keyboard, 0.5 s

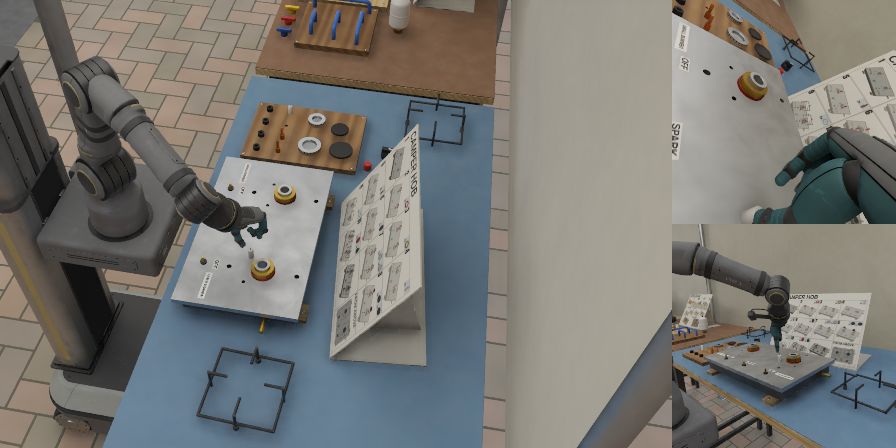R -142 1134 936, 0 100 0, 82 0 58, 15, tips 13 20 105, 13 59 106, 6 36 62. Base. Camera 1229, 2 76 65, 100 -3 0

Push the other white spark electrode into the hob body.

> d7 r19 w88
